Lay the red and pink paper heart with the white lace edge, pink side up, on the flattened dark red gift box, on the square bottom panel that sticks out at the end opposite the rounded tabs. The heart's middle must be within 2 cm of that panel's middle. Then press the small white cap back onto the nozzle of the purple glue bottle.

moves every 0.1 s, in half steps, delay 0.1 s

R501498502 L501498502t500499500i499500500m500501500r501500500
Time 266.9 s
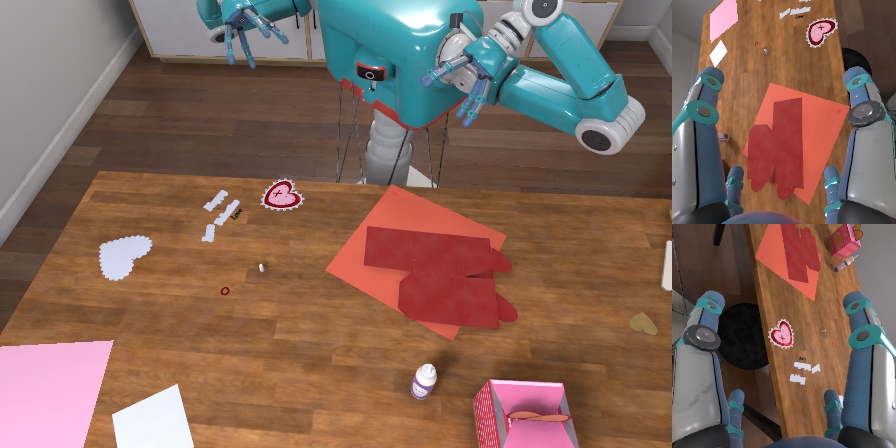C553 R450634484547562437422496437126t500427623i572500623m500572623r428500623e408657561 L548628424432568471457496590126t500573623i573500623m500427623r427500623e632642420

L486512485506498508500t500497501i495500502m500505502r505500502
L463536460516496519500t500487504i480500505m500520505r520500505
R502496499 L451552444521494525500t500495500i496500500m500504500r504500500
L447554441522492527500t500497499i499500498m500501498r501500498
L445554442523492529500t500500498i504500497m500496497r496500497e509544518
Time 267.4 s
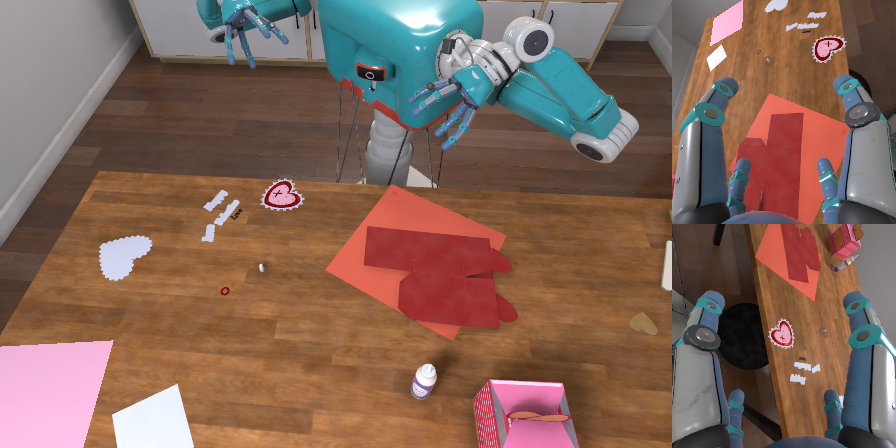C553 R450634484547562437422496437126t500427623i572500623m500572623r428500623e408657561 L539637415424561477456479587113t500564625i562500626m500438626r438500626e634650422

L443556441521492530500i500500498m500500498r500500498
L442558444520490528500t500494499i497500499m500503499r503500499
L436558449521488525500i496500500m500504500r504500500
L429556459522484523500t500491500i493500500m500507500r507500500
L423556468522480518500t500494501i488500501m500512501r512500501
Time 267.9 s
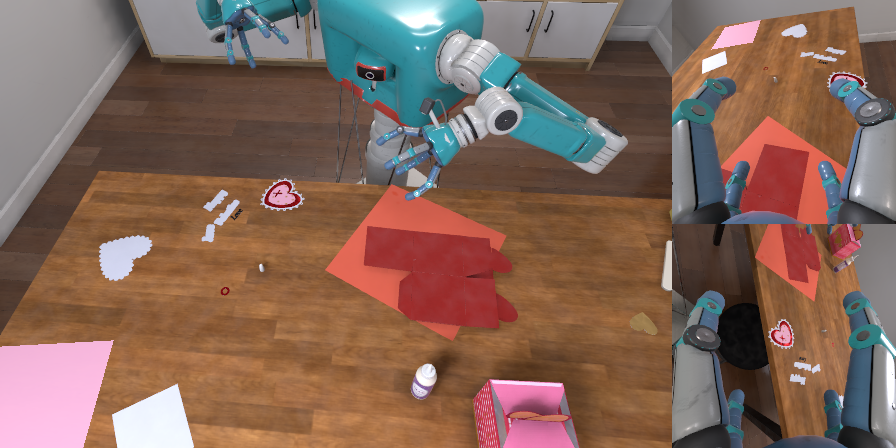C553 R450634484547562437422496437126t500427623i572500623m500572623r428500623e408657561 L520654400412544480457447573106t500559623i561500623m500439623r439500623e632660422

L421552483520476510500t500501500i497500500m500503500r503500500
L419546497518474505500t500495500i496500500m500504500r504500500e437490442
L421538507516472501500t500493499i497500499m500503499r503500499e415512439
L429530514513472496500e399536442
L433524521512474492500t500497500i496500500m500504500r504500500e380566453
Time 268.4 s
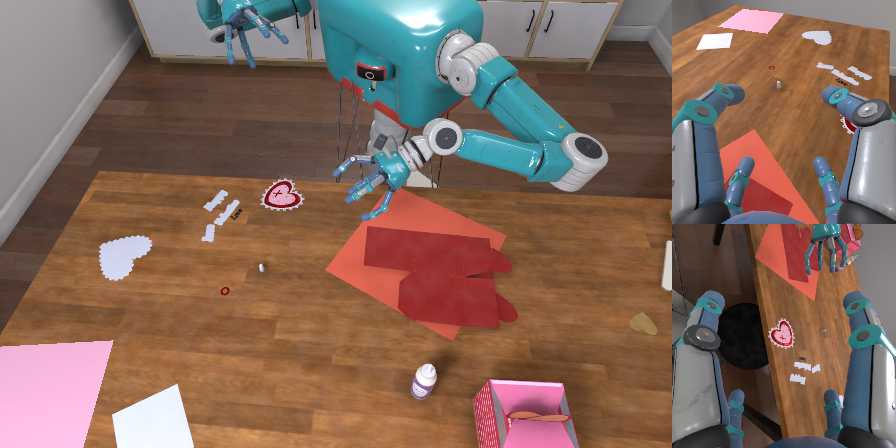C553 R450634484547562437422496437126t500427623i572500623m500572623r428500623e408657561 L501667398416544468446436554090t500551623i553500623m500447623r447500623e618659410

L430524529513472489500i495500500m500505500r505500500e358572462
L427522537513472485500i495500500m500505500r505500500e341552470
L425522543512470483500t500499500i495500500m500505500r505500500
L426520544511470481500t500497500i495500500m500505500r505500500
L429520545511472481500e351490503
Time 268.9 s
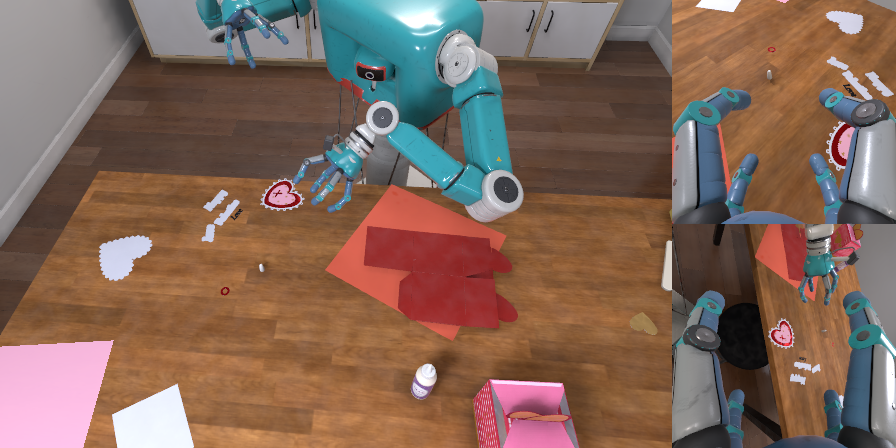C553 R450634483547562437422496437126t500427623i572500623m500572623r428500623e408657561 L481674407433558454427439529082t500549623i547500623m500453623r453500623e579674401

L429520545511470481500t500497500i496500500m500504500r504500500e363460506
L429524541509470482500t500497500e375446513
L426528540509474482500t500496500e386444521
L430540529507482488500t500499500i498500500m500502500r502500500e413452522
L438550514505488493500t500492499i488500498m500512498r512500498e442460517
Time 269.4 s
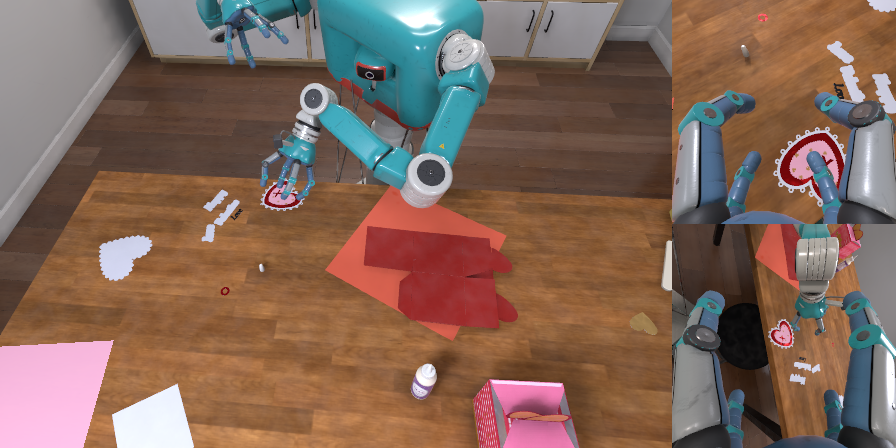C553 R450634484547562437422496437126t500427623i572500623m500572623r428500623e408657561 L461683417458572445413451502073t500544623i542500623m500458623r458500623e542665404

L462536505t500498500i497500500m500503500r503500500e469476510
L487510502i502500500m500498500r498500500
hold
hold
hold
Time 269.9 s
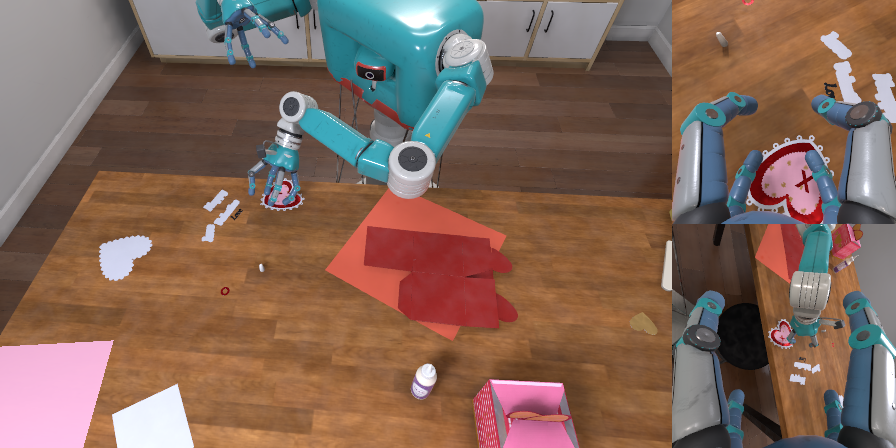C553 R450634484547562437422496437126t500427623i572500623m500572623r428500623e408657561 L454689418462574445412453498069t500542623i541500623m500459623r459500623e533659406

hold
hold
L501494502
hold
hold
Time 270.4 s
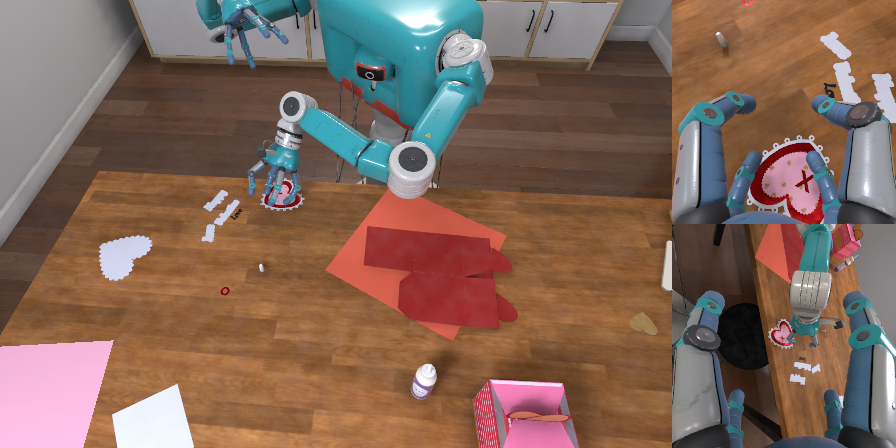C553 R450634483547562437422496437126t500427623i572500623m500572623r428500623e408657561 L454689418461574445412453498070t500542623i542500623m500458623r458500623e533659406

L503496501
hold
L491502495e497492499
L466514481e485482505
L457524474e480488510
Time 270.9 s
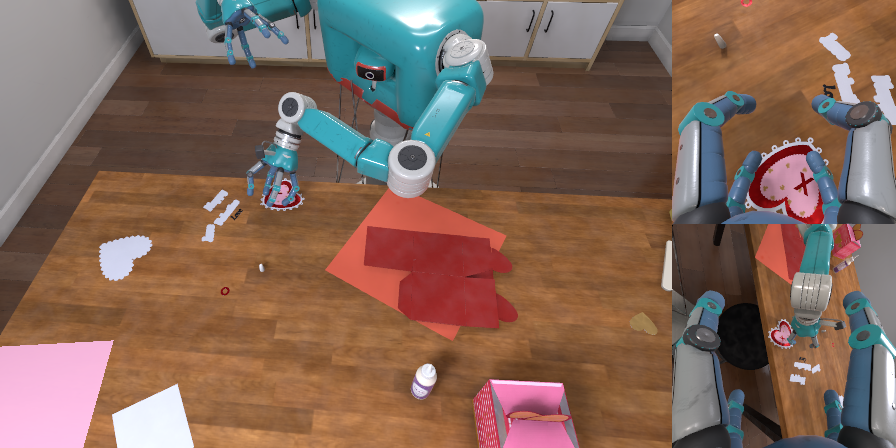C553 R450634484547562437422496437126t500427623i572500623m500572623r428500623e408657561 L452690417461574445412453498070t500542623i542500623m500458623r458500623e533658406

L473530486
L493528503
L503514516
L506506526
L508504531r496500501
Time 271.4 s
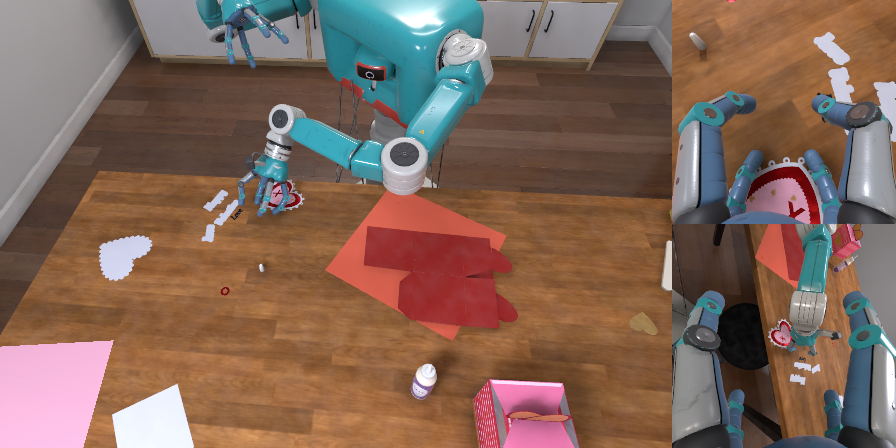C553 R450634484547562437422496437126t500427623i572500623m500572623r428500623e408657561 L447695417461574445412452498067t500542623i542500623m500461622r462500622e530658409

L508504531m500496501r494500501
L508504531m500495501e489490505
L508502531r492500501e488480503
L508502531m500494502e489492505
L510496531498500501500t500498500i499500501r492500502e491494504
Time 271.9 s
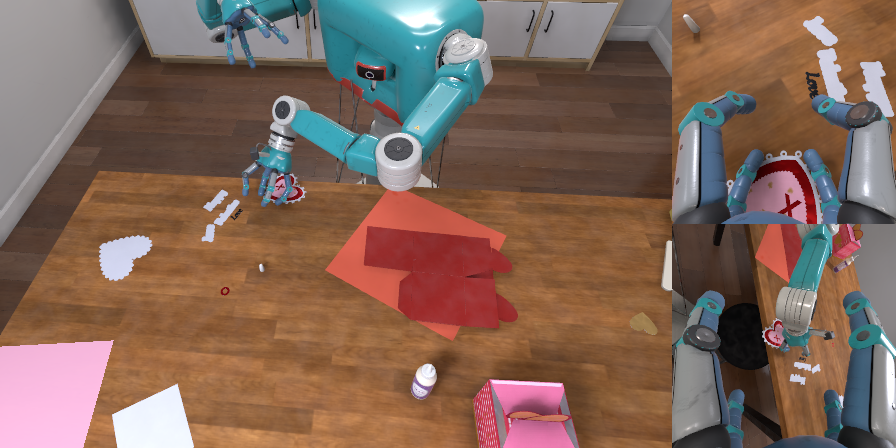C553 R450634484547562437422496437126t500427623i572500623m500572623r428500623e408657561 L449695424461574445412452498067t500542623i542500623m500461623r462500622e527656410

L515478526496502502500i499500500e495474498
L525466533492504506500t500495500i495500500m500504500r503500501e496456495
L541476558483508515500t500495500i495500500m500505499r505500499e489450501
L557494581475512521500t500489500i489500500m500512499r511500499e472450516
L563502590473514522500t500495500i495500500m500506499r511500499e454452533
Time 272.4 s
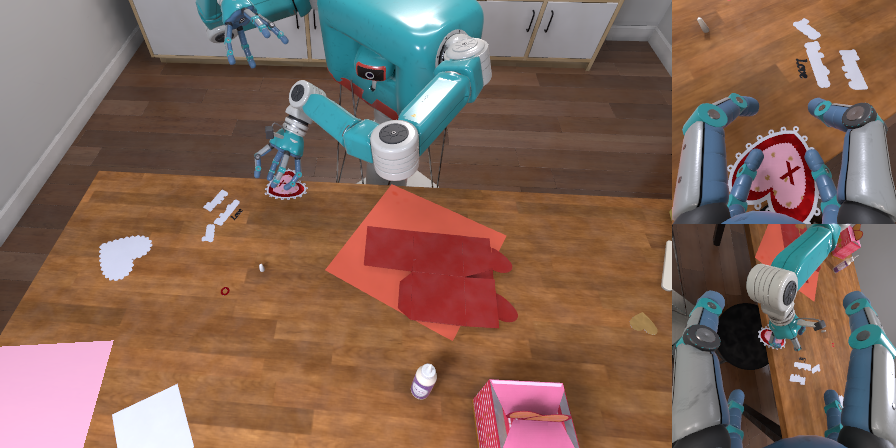C553 R450634483547562437422496437126t500427623i572500623m500572623r428500623e408657561 L456691435453565440416446507061t500537623i538500623m500462624r461500624e525648410

L561504586473512522500t500490500i490500500m500511500r511500500e437462554
L559510581474510524500t500494500i495500500m500505500r510500500e423468579
L548526568474508524500t500494500i495500500m500505500r505500500e411458609
L527548538474504524500t500495500i495500500m500506500r506500500e412462635
L509550514476502520500i495500500e434484627
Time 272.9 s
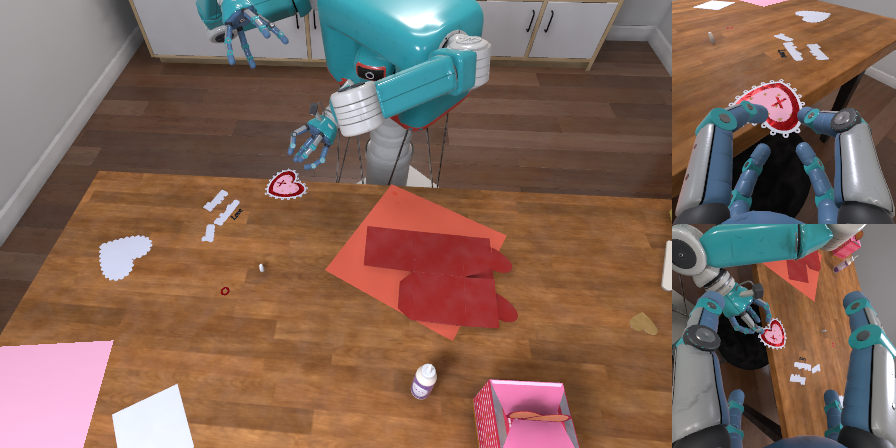C553 R450634484547562437422496437126t500427623i572500623m500572623r428500623e408657561 L471698456434532432433433533039t500525623i528500623m500473623r474500623e502634437

L504528503487500511500t500498499i498500499m500502499r503500499e469500566
Lt500493497i490500496m500510496r510500496e492498520
Lt500500499i498500500m500502500r501500500
Lt500501501r499500501
L496498497t500502501m500497501r498500501
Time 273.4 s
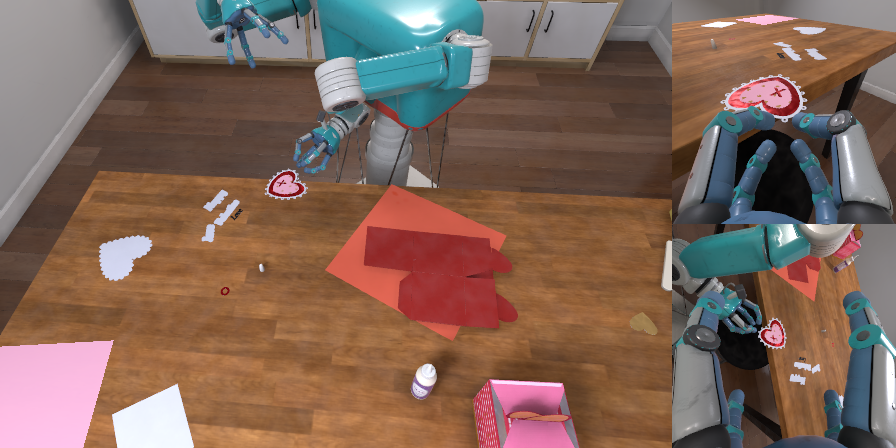C553 R450634484547562437422496437126t500427623i572500623m500572623r428500623e408657561 L471701456433525431436432537029t500521622i522500622m500479622r480500622e498634446

L489500487t500497499i496500498m500504498r505500498e499486507
L483500479t500499500i499500500m500501500r501500500e498472510
L481500478t500497499i494500498m500506498r505500498e500474504
L481500478t500502501i502500501m500498501r498500501e502482499
L481500478t500497499i496500499m500504499r504500499e503488496
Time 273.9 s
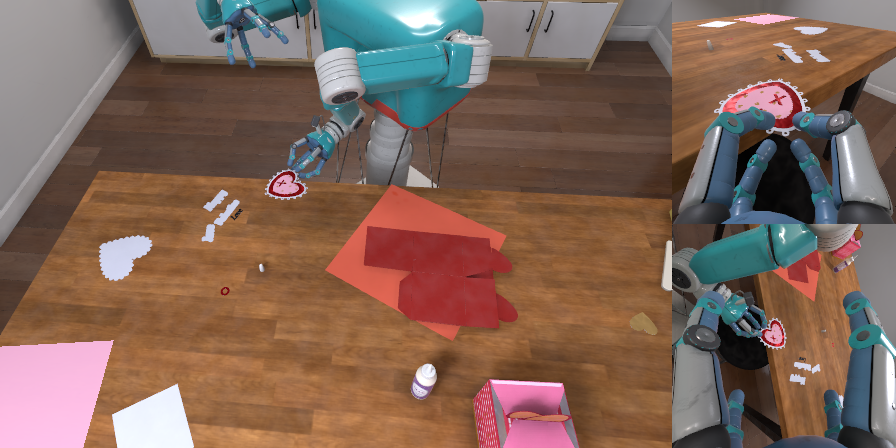C553 R450634484547562437422496437126t500427623i572500623m500572623r428500623e408657561 L467702451433526430436432536025t500520622i519500622m500481622r482500622e498630447

L484498481t500501501i501500501m500499501r499500501e503490496
L491498491t500496498i494500498m500505498r505500498
Lt500502501i502500501m500498501r496500501
hold
Lt500498502i499500502m500501502r501500502
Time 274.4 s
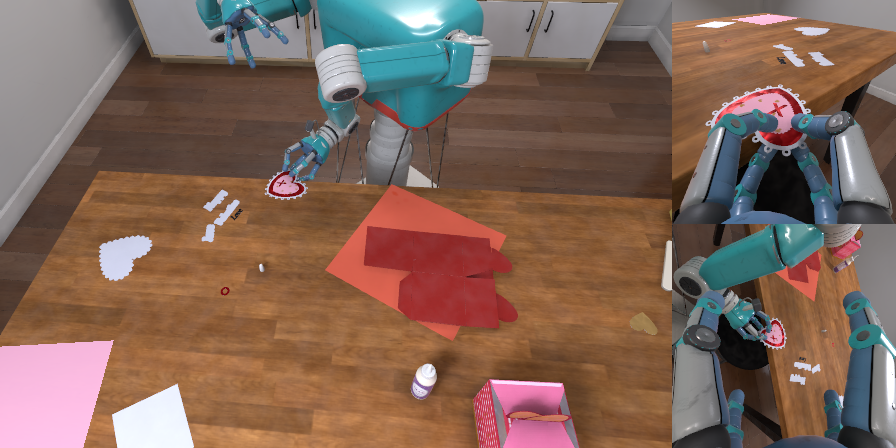C553 R450634484547562437422496437126t500427623i572500623m500572623r428500623e408657561 L464703448433526430436432536023t500519622i518500622m500482622r483500622e498628447

Lr502500501
Lt500495500i496500500
Lt500494500i495500500m500505500r505500500
Lt500494500i495500500m500505500
Lt500495500i495500500m500505500r505500500
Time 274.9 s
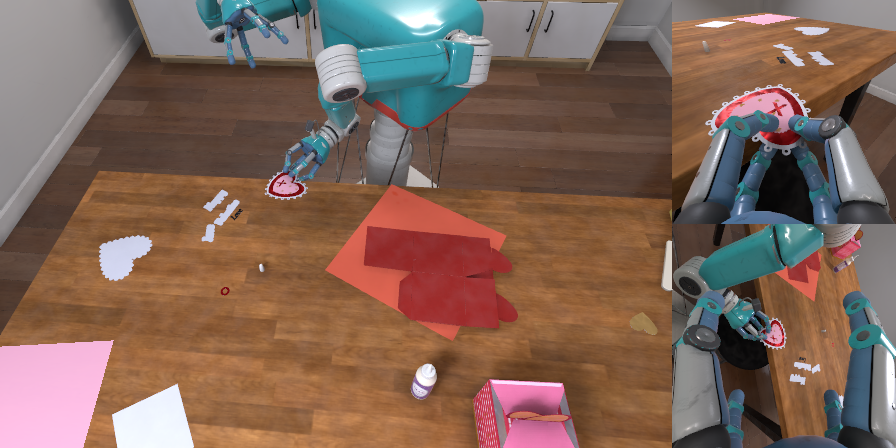C553 R450634484547562437422496437126t500427623i572500623m500572623r428500623e408657561 L464703448433526430436432536014t500513624i514500623m500486623r485500623e498628447

Lt500494500i494500500m500505500r505500500
Lt500494500i494500500m500505500r505500500
Lt500494500i494500500m500506500r505500500
Lt500499500i494500500m500506500r506500500
L501488497t500497498i496500498m500504498r504500498
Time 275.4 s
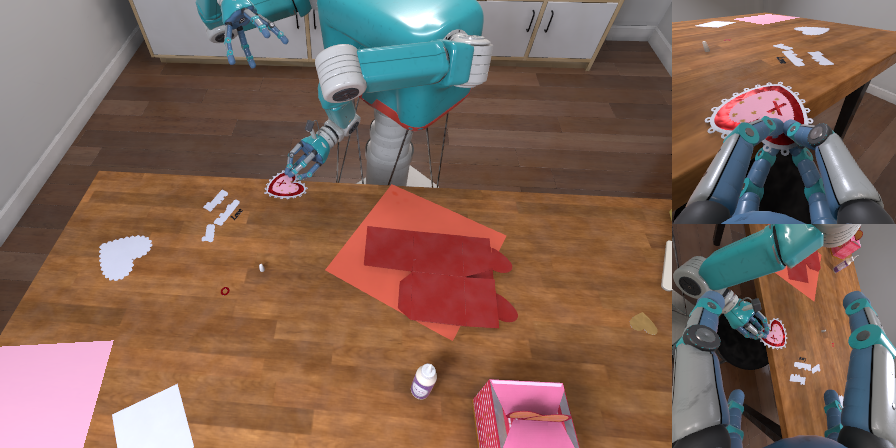C553 R450634484547562437422496437126t500427623i572500623m500572623r428500623e408657561 L464703448433526430436432536004t500507625i509500624m500490624r490500624e498628447

Re500502500 L500464496t500492495i490500494m500509494r509500494e507462501
L503446488t500487492i485500489m500515489r514500490e513444496
L514442473502500499500t500486492i483500489m500516489r516500490e522430490
L523450456505500497500m500515491e531428481
L530458443505500496500t500488493m500514492r514500492
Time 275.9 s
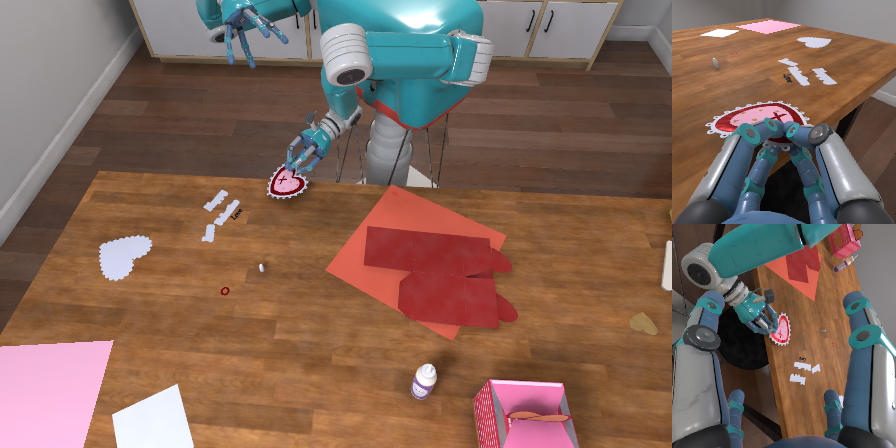C553 R450634484547562437422496437126t500427623i572500623m500572623r428500623e408657561 L466691442433528431436432535000t500506623i507500623m500493622r493500622e503613444

L530470446505500496500
L518484469503500496500
hold
hold
hold
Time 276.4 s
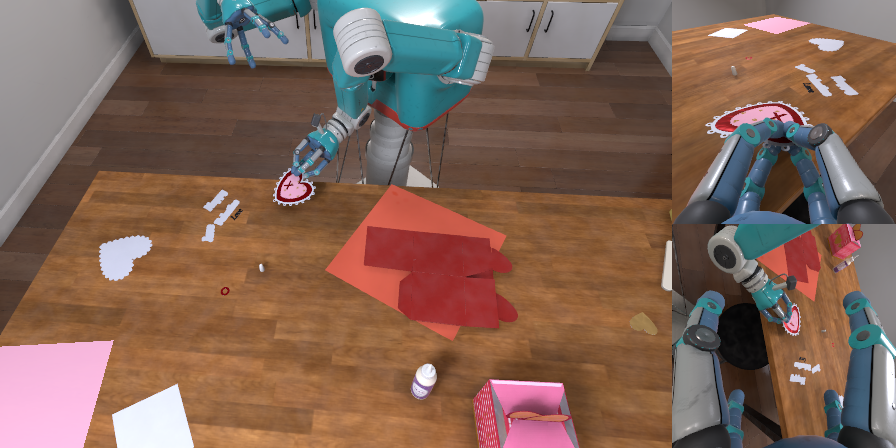C553 R450634484547562437422496437126t500427623i572500623m500572623r428500623e408657561 L470688435434531432434433534000t500506623i507500623m500493622r493500622e509607438

L526496481502486499500
L552496460504472498500
L563496450504468500500e519500471
L563496450504466500500r514501492e520498473
L561496451504466498500r514501492e523498469
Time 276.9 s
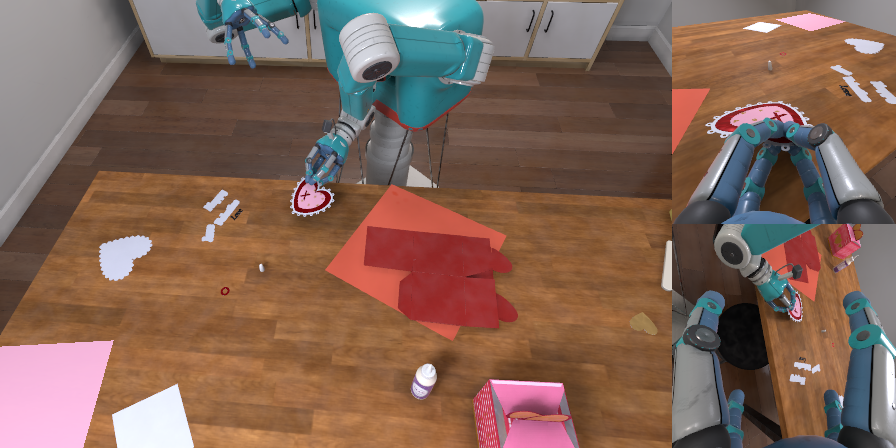C553 R450634483547562437422496437126t500427623i572500623m500572623r428500623e408657561 L481687426448533421429432518000t500506623i507500623m500493622r493500622e512607434

L561496451504468498500r514502492
L561496451504468498500r514502492
L561496451504468498500m501514492r514502492
L561496451504468498500m501514492r514502492e535494467
L561496451504466498500m501514491r514502491e538492468
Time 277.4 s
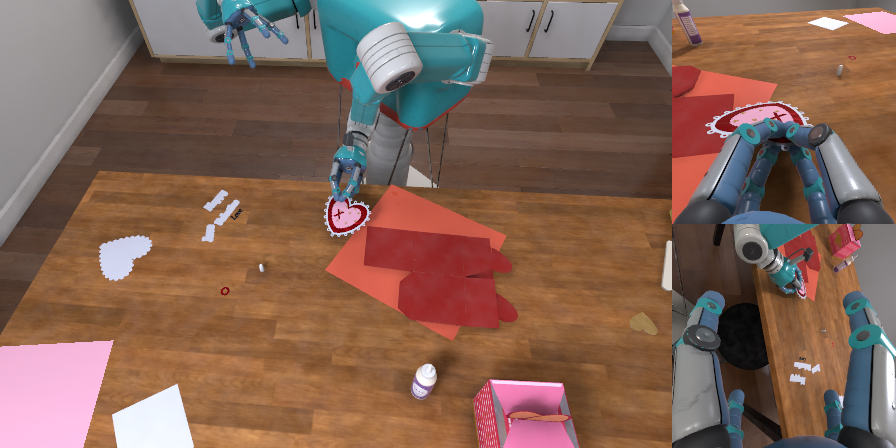C553 R450634483547562437422496437126t500427623i572500623m500572623r428500623e408657561 L500687410478538410426434490000t500506623i507500623m500493623r493500622e522605422

L559494452504466498500m501514492r513502492e541492469
L561496451504468498500m501514492r513502492e546492467
L561496451504468498500m501514492r513502492e549492468
L557496453504470498500m501514492r513502492e550492470
L534496473502482499500i484500489m501514491r513503492e531494481
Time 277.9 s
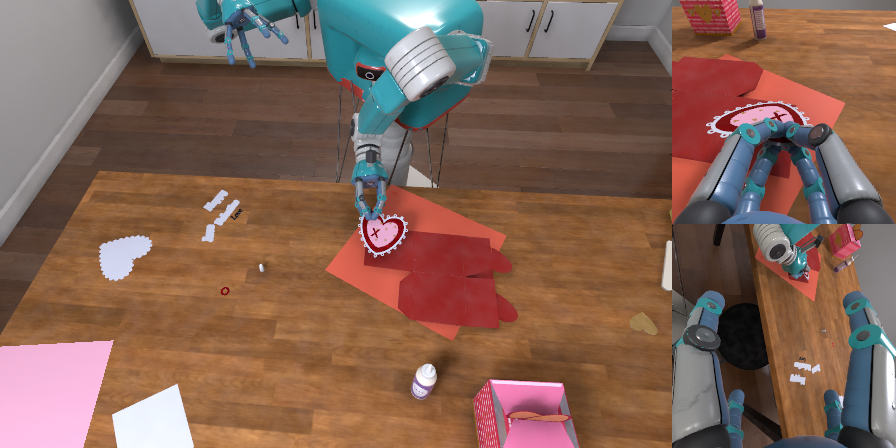C553 R450634483547562437422496437126t500427623i572500623m500572623r428500623e408657561 L517687397506542409432436466000t500506623i507500623m500493623r493500622e535603413

L512496492500492500500m501514491r513503492e510498493
L503496501500498500500i483501489m501513491r513503492e500498500
Lm501513492r513503492
Li483501489m501513492r513503492
L500500500i483501489m501513492r513503492
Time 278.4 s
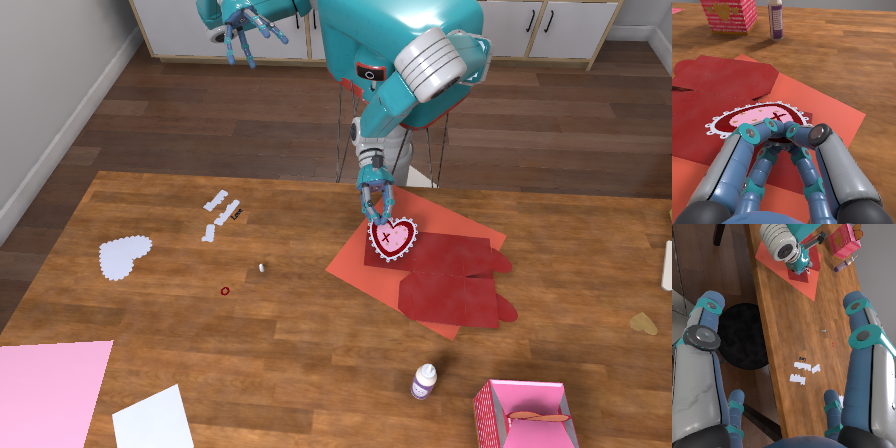C553 R450634484547562437422496437126t500427623i572500623m500572623r428500623e408657561 L519687396509542410433436463000t500506623i507500623m500493622r493500622e536603413

L499508498i483501489m501513492r513503492
L501518497i483501489m502513492r513503492
L503522496i483501489m502513492r513503492
L502520495t500490494i487501492m501510494r510503494
L501510497t500497498i495500497m500503498r503501498
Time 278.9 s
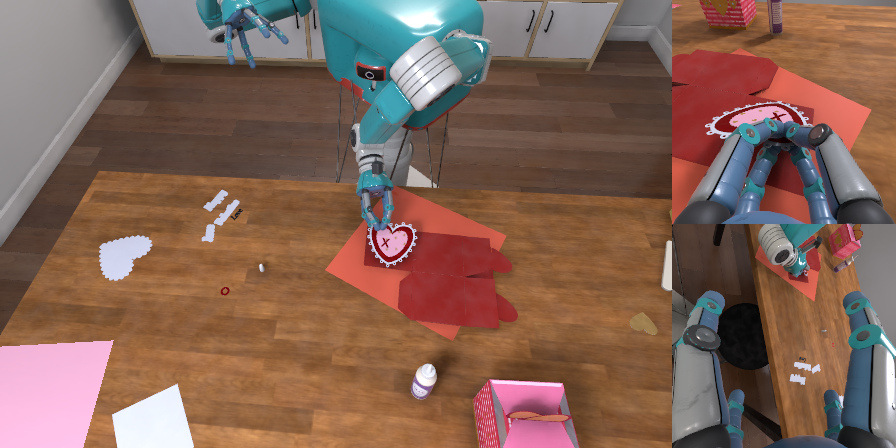C553 R450634484547562437422496437126t500427623i572500623m500572623r428500623e408657561 L519691395510542410433436463000t500506623i507500623m500493622r493500622e535606412

Lt500501500i501500500m500499500r499500500
Lt500502500i502500500m500498500r498500500
Lt500503500i503500500m500497500r497500500
Lt500504500i504500500m500496500r496500500
Lt500507499i506500499m500493500r493500500
Li505500500m500495500r495500500
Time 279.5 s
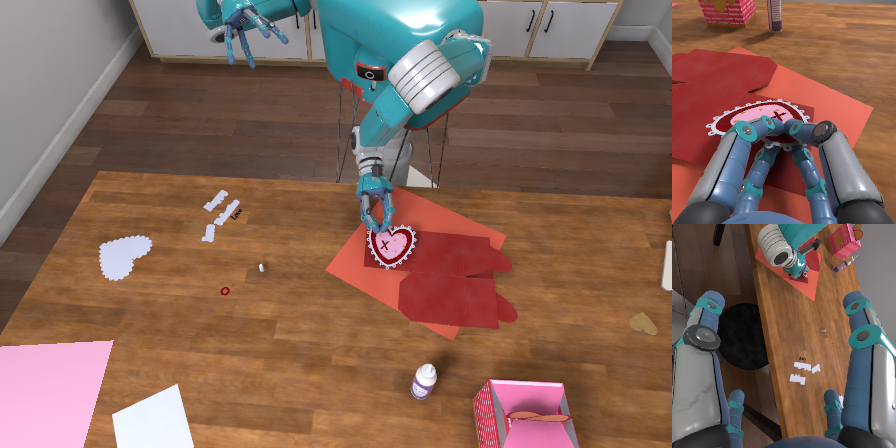C553 R450634484547562437422496437126t500427623i572500623m500572623r428500623e408657561 L519692394509542410433436463008t500511624i511500623m500489622r489500623e534608412

Lt500503499i503500500m500498500r498500500
hold
L502500504503500501500t500500501m500500501r500500501
L499504516510500502500
L498508532516500501500
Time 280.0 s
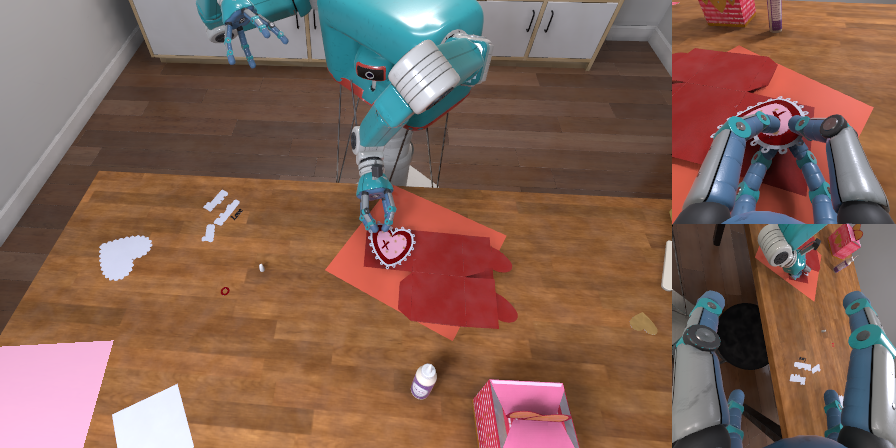C553 R450634483547562437422496437126t500427623i572500623m500572623r428500623e408657561 L519693395509544411433436462016t500515623i514500623m500485623r485500623e535608411

L498500537519500502500
L498486532514500502500
L498466528507500501500e511468510
L499454521e513462514
L501466511e511474510
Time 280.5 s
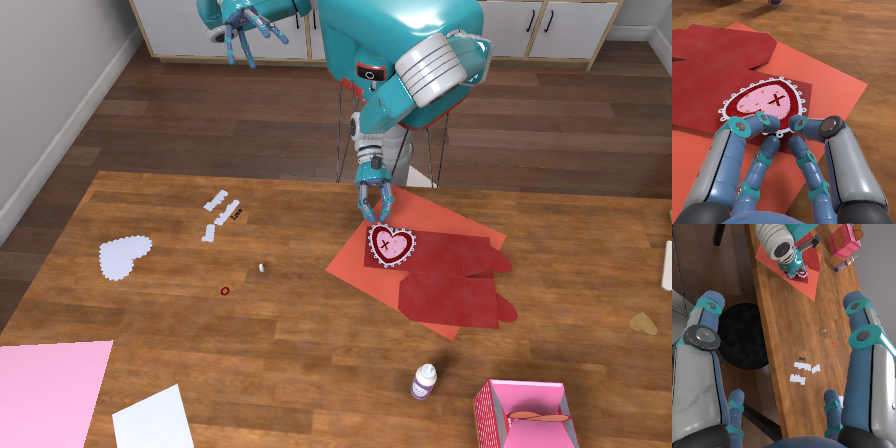C553 R450634483547562437422496437126t500427623i572500623m500572623r428500623e408657561 L518691403509554416434440455016t500515624i514500623m500485623r485500624e537604412

L502488504500500500500e504490503
hold
hold
L510484462509504500500t500503500i504500501m500497500r497500500e578502465
L522470421517508498500m500496500e658510437
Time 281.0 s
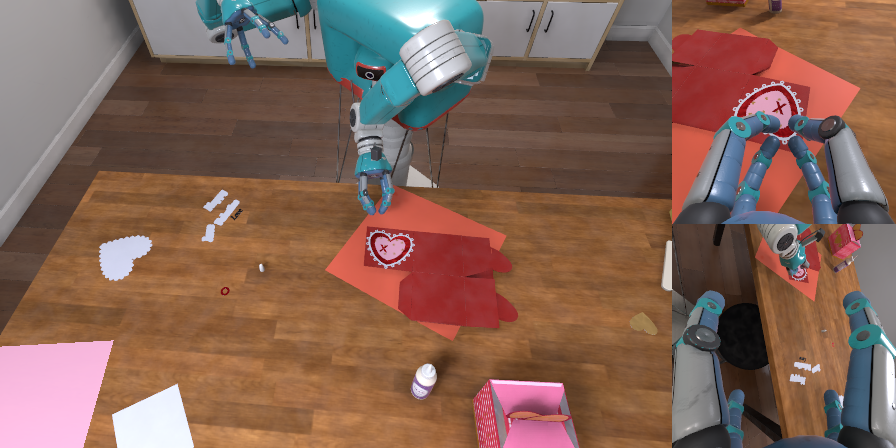C553 R450634484547562437422496437126t500427623i572500623m500572623r428500623e408657561 L518687404508554416434441455016t500515624i514500623m500485623r485500624e538600414

L530468406519510498500t500506500i507500501m500494500r494500500e684524445
L527468409517510498500t500503500i503500500m500497500r497500500e671538467
L526466410517510498500t500507500i507500500m500493500r493500500e651542487
L529466408519510498500t500502500i503500500m500497500r497500500e624532505
L527468409519512498500t500507500i508500500m500492500r492500500e596528511
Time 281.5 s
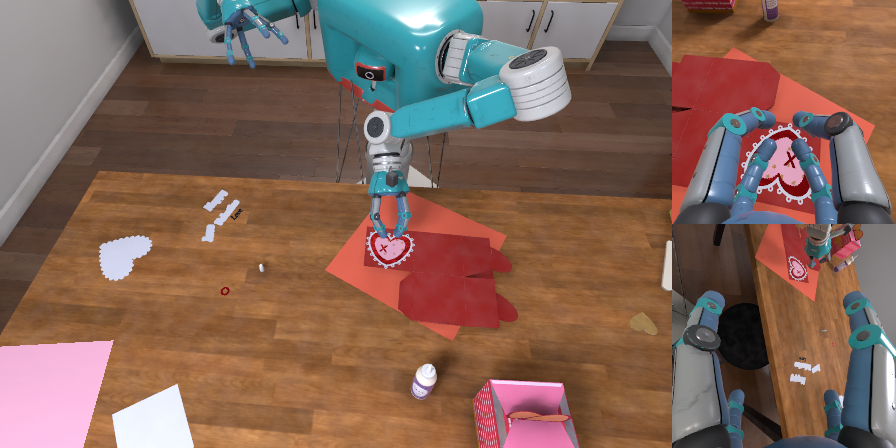C553 R450634483547562437422496437126t500427623i572500623m500572623r428500623e408657561 L524679378502569428428450451030t500522624i521500623m500479623r479500623e588609403

L526466410517512498500t500502500i503500500m500497500r497500500
L527468412519510498500t500508500i509500500m500491500r491500500
L526466410520510499500t500502500i503500500m500497500r497500500
L526466410518512500500t500509500i509500500m500491500r491500500
L527468412517512498500t500502500i502500500m500498500r497500500
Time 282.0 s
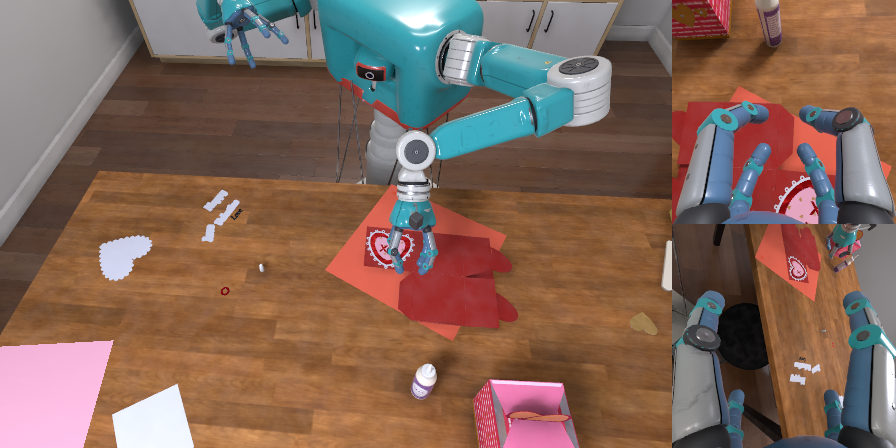C553 R450634484547562437422496437126t500427623i572500623m500572623r428500623e408657561 L530672356497580440423459450044t500529624i529500624m500471623r471500623e600612405

L524468411519510498500t500509500i509500500m500491500r491500500
L521468410519510498500t500502500i502500500m500498500r498500500
L520474413517512498500t500508500i509500500m500491500r492500500
L515480415517510498500t500502499i502500499m500497499r498500499
L503492423515508499500t500506499i506500499m500494499r494500499
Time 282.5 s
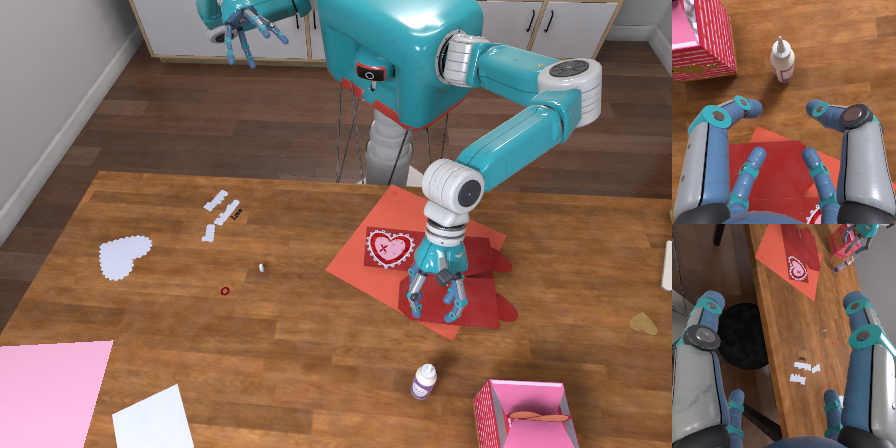C553 R450634484547562437422496437126t500427623i572500623m500572623r428500623e408657561 L536664329492590457417470452061t500538624i537500624m500463624r463500624e589612402

L494502432513508498500m500496500r496500500
L495506452508506498500t500503500m500497500
L497502479
L503496496498500501500
hold
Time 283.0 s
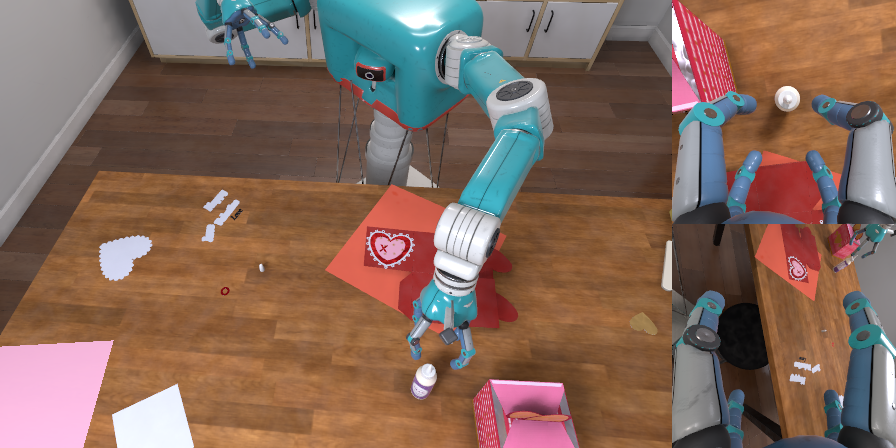C553 R450634483547562437422496437126t500427623i572500623m500572623r428500623e408657561 L535665316491594466415475454070t500542623i541500623m500459623r459500623e574617398

hold
hold
L497518493t500499500i499500500m500501500r501500499
L491540486t500495500i493500500m500507500r507500499
L489552481t500497500i497500500m500503500r503500500
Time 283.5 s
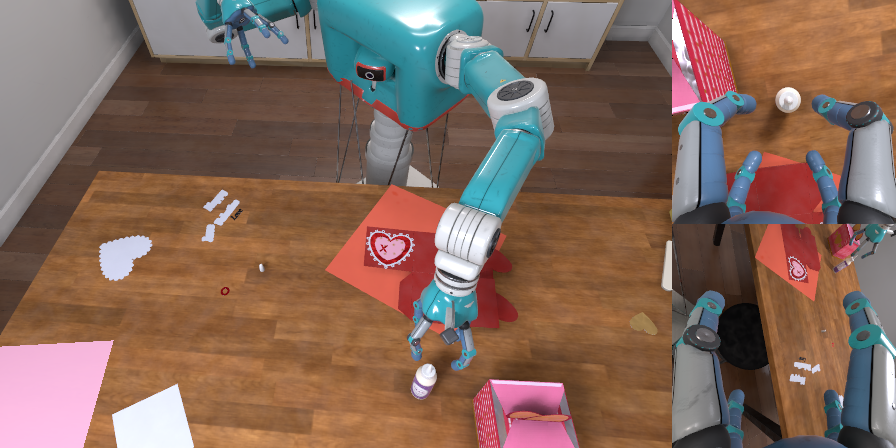C553 R450634484547562437422496437126t500427623i572500623m500572623r428500623e408657561 L535667315491593465415475454070t500542623i542500623m500459623r459500623e574618398

L490548483t500496499i495500499m500505499r505500499
L493540486t500498500i498500500m500501500r501500500
L496536487t500496499i494500499m500506499r506500499
L498534486t500498501i498500501m500502501r502500501
L497530490t500497500i496500500m500505500r504500500
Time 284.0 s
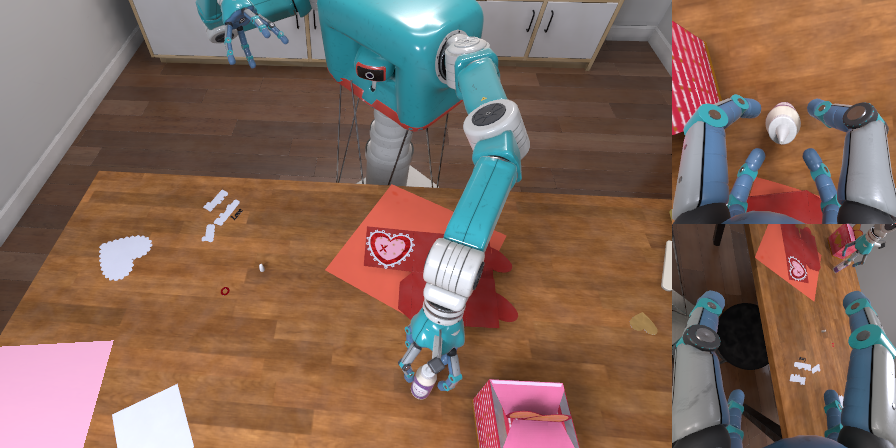C553 R450634484547562437422496437126t500427623i572500623m500572623r428500623e408657561 L532680310491593465415475454059t500537623i536500622m500464623r464500622e566628395

L500516496t500493499i490500498m500510498r510500498
Lt500499500i501500500m500499500r499500500
hold
Lt500498500i499500501m500502501r501500501
Lt500489501i490500501m500511501r511500501
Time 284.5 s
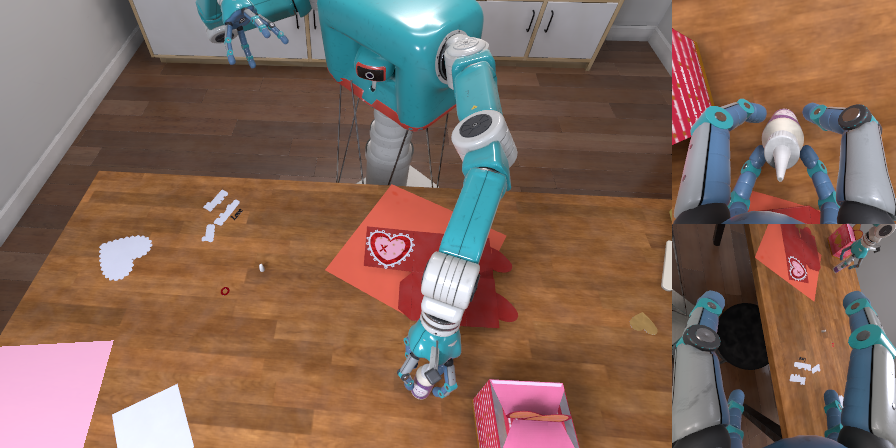C553 R450634484547562437422496437126t500427623i572500623m500572623r428500623e408657561 L532684309491593465415475454051t500533623i532500622m500468623r468500622e562632395

Lt500489500r511500500
Lt500488500i488500500m500512500r512500500
Lt500497499i496500499m500505499r504500499
Lt500494497i491500496m500510495r509500496
Lt500490495i485500493m500516492r514500493
